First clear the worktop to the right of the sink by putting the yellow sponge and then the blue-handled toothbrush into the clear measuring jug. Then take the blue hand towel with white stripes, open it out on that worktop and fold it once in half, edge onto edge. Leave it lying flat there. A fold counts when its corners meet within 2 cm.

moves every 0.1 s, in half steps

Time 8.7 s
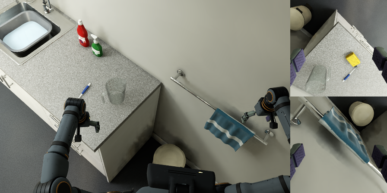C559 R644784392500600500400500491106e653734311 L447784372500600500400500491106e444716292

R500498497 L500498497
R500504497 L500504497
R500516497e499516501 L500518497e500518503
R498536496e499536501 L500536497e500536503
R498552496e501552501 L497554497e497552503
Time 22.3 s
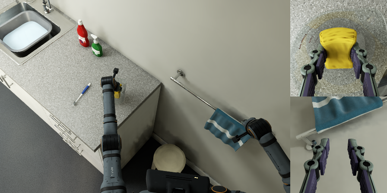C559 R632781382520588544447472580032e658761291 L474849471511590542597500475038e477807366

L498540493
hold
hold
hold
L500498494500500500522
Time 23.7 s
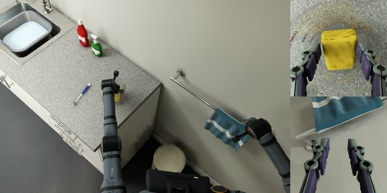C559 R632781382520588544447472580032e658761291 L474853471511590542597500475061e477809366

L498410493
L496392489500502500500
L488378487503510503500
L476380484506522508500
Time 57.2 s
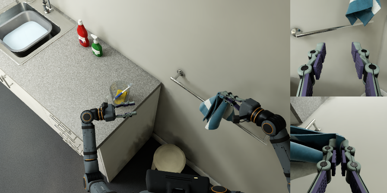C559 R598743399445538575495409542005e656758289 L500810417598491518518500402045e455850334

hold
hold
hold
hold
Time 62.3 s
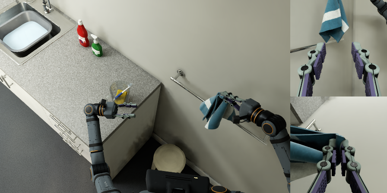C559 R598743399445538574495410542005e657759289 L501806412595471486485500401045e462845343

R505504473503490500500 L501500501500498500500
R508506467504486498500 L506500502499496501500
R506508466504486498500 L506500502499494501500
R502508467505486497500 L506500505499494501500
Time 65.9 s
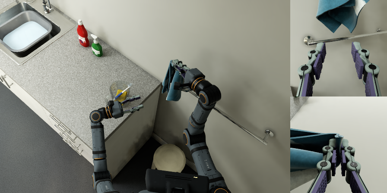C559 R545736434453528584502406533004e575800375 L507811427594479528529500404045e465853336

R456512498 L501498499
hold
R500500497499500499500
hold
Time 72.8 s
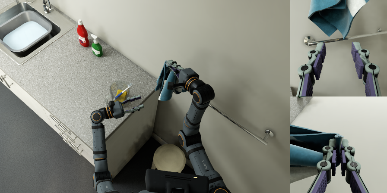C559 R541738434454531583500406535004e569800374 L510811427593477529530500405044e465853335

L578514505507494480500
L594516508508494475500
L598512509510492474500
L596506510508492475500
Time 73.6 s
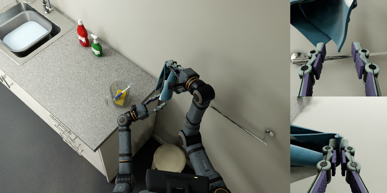C559 R542738434454531583500406535004e569800374 L537813431583454531535500406045e494857334

L535470515506506500500
L523476510504506501500
L513484503
hold
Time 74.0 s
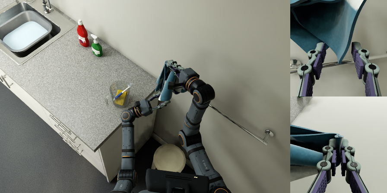C559 R542738434454531583500406535004e569800374 L542809434584453527532502405045e497853338

hold
hold
hold
hold
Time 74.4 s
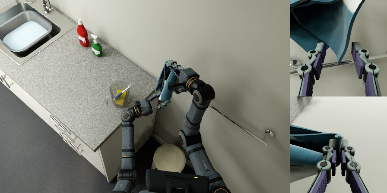C559 R542738434454531583500406535004e569800374 L542808434584453527532502405045e497853338

hold
L499498499
hold
L499498499
hold
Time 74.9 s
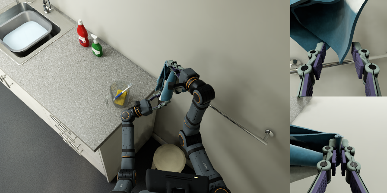C559 R542738434454531583500406535004e569800374 L542809434584453527532502405044e496853339

hold
hold
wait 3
L500498497500500500460
L500498497500500500460
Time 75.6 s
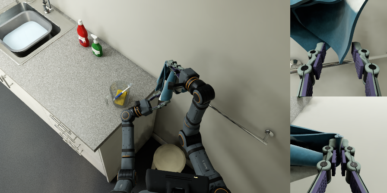C559 R542738434454531583500406535004e569800374 L542809434584453527532502405044e496853339

L500498497500500500460
L500498497500500500460
L500498497500500500467
hold
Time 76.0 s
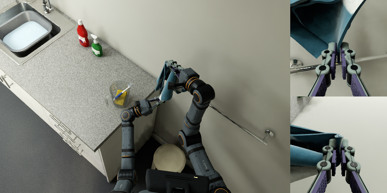C559 R542738434454531583500406535004e569800374 L542809434584453527532502405006e496853339

hold
hold
hold
hold
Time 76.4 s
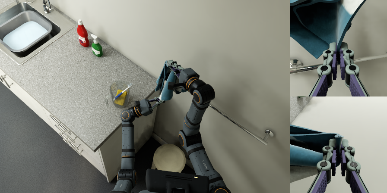C559 R542738434454531583500406535004e569800374 L542809434584453527532502405003e496853339

hold
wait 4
R507500493500498500500 L491488495500502500500
R514504491499496499500 L481476491499502501500
R523510486500494497500 L465456485499504504500
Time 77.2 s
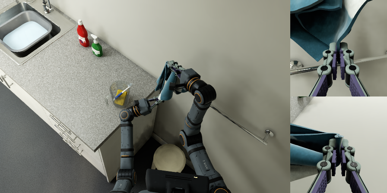C559 R543738433453531583500406535004e570800374 L541807434584454527531502405003e495853339

R529514483500492497500 L453442480498504506500
R531520477503492497500 L444426472498506506500
R531528474501490496500 L438416467495508506500
R529532470501488496500 L437408463496510507500
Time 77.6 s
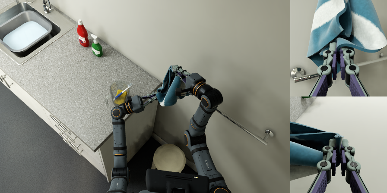C559 R549742430449531580496406533004e576804375 L530794429588459525528501404003e488852341

R525534469501488496500 L437402460495512509500
R519536466501488496500 L439398457497514513500
R515538465501486496500 L442394454495518514500
R509540463502482494500 L442388448497520519500
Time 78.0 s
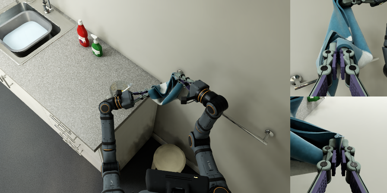C559 R552749424444531577492405532004e583811375 L519777423593467518519500402003e475846347

R505542461502480494500 L444386443496522520500
R498546460502478494500 L449384437497524521500
R492550458502476494500 L456386435500526521500
R483554456504474496500 L463390433500526521500
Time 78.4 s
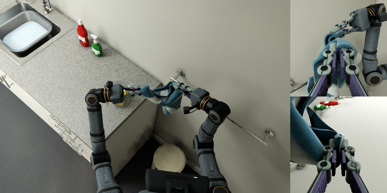C559 R551757418436531570485405528004e589819374 L510757412598479505505500400003e463831355

R477556453504472496500 L469396432501526520500
R471560451504472496500 L476400431500524518500
R467560450504472496500 L479404428501524517500
R461560450504472496500 L483412429502522515500
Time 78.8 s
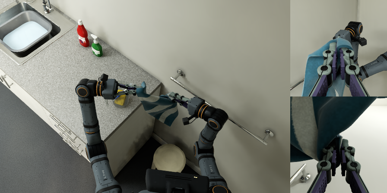C559 R546768410426531560479405523004e592829369 L506740401599491491491500400003e459814360

R459556453504474496500 L487422433504520514500
R461550457504478496500 L492434440502518513500
R465544464503482497500 L495446448502514510500
R474534472503486497500 L499458459500512506500
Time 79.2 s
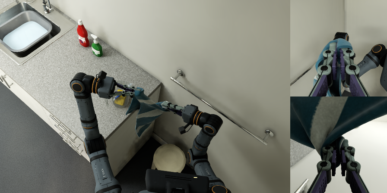C559 R539776403420530551476405518004e585838364 L504729391598499481481501402003e459801363

R480526480503490497500 L500470470500508503500
R491516489501494496500 L500480482
R497510495 L499488489500504500500
R501506499500498497500
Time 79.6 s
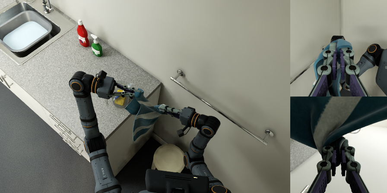C559 R537779401418530548475405516004e581841361 L504727389598501479479500402003e459797363

hold
L501494496
hold
hold
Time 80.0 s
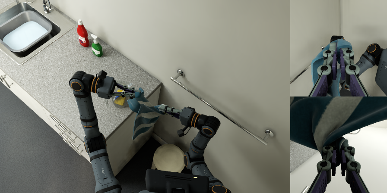C559 R537779401417530548475405516004e581841361 L504727389598501478478500402003e460797363

hold
hold
hold
hold
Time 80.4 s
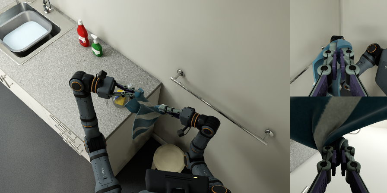C559 R537779401417530548475405516004e581841361 L504727389598501478478500402003e460797363

hold
hold
R504502501
hold
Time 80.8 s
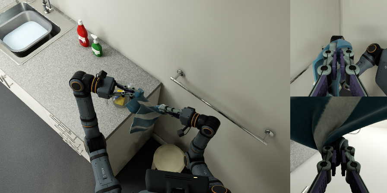C559 R537779401417530548475405516004e581841361 L504727389598501478478500402003e460797363

hold
hold
hold
hold
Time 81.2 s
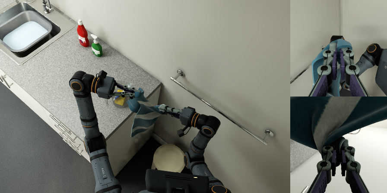C559 R537779401417530548475405516004e581841361 L504727389598501478478500402003e460797363

hold
hold
hold
hold
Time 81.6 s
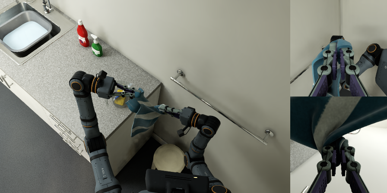C559 R537779401417530548475405516004e581841361 L504727389598501478478500402003e460797363

hold
hold
hold
hold
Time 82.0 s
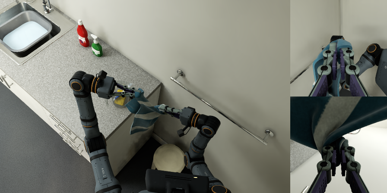C559 R537779401417530548475405516004e581841361 L504727389598501478478500402003e460797363

hold
hold
hold
hold
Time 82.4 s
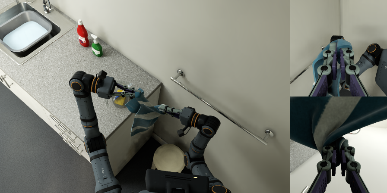C559 R537779401417530548475405516004e581841361 L504727389598501478478500402003e460797363

hold
hold
hold
hold
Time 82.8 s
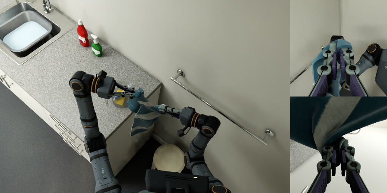C559 R537779401417530548475405516004e581841361 L504727389598501478478500402003e460797363

hold
hold
hold
hold
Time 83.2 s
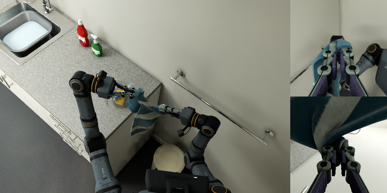C559 R537779401417530548475405516004e581841361 L504727389598501478478500402003e460797363

hold
hold
hold
hold
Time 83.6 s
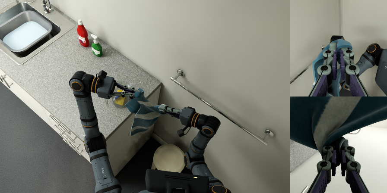C559 R537779401417530548475405516004e581841361 L504727389598501478478500402003e460797363

hold
hold
hold
hold
hold
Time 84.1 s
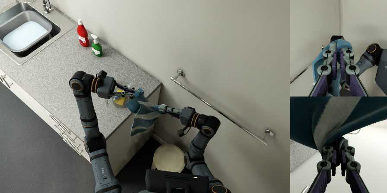C559 R537779401417530548475405516004e581841361 L504727389598501478478500402003e460797363

hold
hold
hold
hold
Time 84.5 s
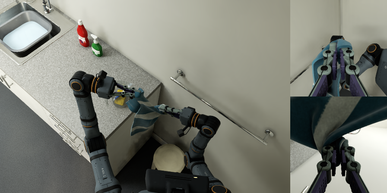C559 R537779401417530548475405516004e581841361 L504727389598501478478500402003e460797363

hold
hold
hold
hold
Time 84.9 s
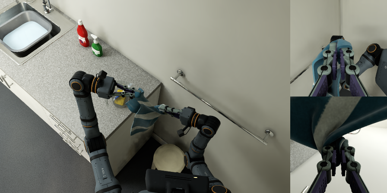C559 R537779401417530548475405516004e581841361 L504727389598501478478500402003e460797363

hold
hold
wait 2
R504504501501502496540
R504504501501502496540
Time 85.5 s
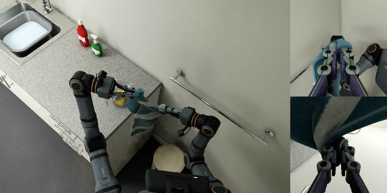C559 R537779401417530548475405516004e581841361 L504727389598501478478500402003e460797363

R503504500500500497540
R503504500500500497540
R504502501500500497540
R504502501501502499540
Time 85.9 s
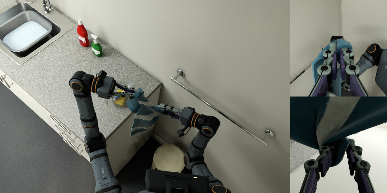C559 R537779401418530548474405516025e581841361 L504727389598501478478500402003e460797363

R503502500501502499528
hold
hold
hold
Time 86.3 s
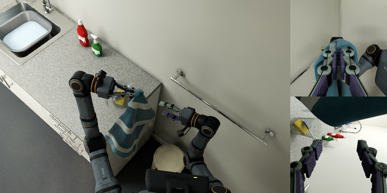C559 R537779401418531549474405516063e581842360 L504726389598500478478500402003e459797363

R508502499500500497500
R519512506502500494500
R533528511506500487500
R548546515509502481500
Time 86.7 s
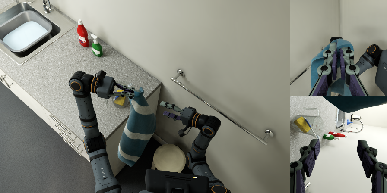C559 R539782402419533549470406515064e586842361 L503726389598500478478500402003e459797363

R550562510510496477500
R542574497508486475500
R524586481504472477500
R505598467499460483500
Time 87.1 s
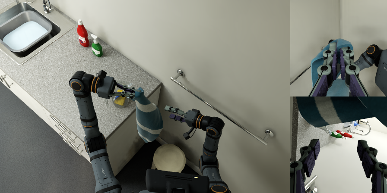C559 R547794403421542546456410507064e603847356 L504726389598500478478500402003e459797363

R493608459495452490500
R490618457490446496500
R493622457489444504500
R497622455487444512500
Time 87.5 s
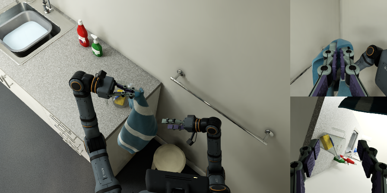C559 R545814396413546519452412497064e611855344 L504726389598500478478500402003e459797363

R502614456487448521500
R504604456488452529500
R509588460488460538500
R512574465489466543500
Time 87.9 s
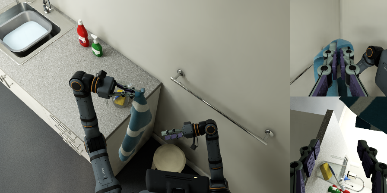C559 R545833389406532489469405491064e615861330 L504726389598500478478500402003e459797363

R514564475489476549500
R516562485486484555500
R520562496485494556500
R520560504484502555500
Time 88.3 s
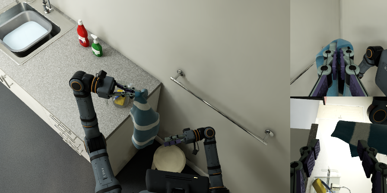C559 R548844386403499476501400497064e614865321 L504726389598500478478500402003e459797363

R519556509485508551500
R516550512487512545500
R513542512489514536500
R510532509490514526500
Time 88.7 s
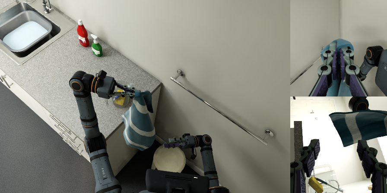C559 R551854388406470483530405504064e610867316 L504726389598500478478500402003e459797363

R507522504493510517500
hold
hold
hold
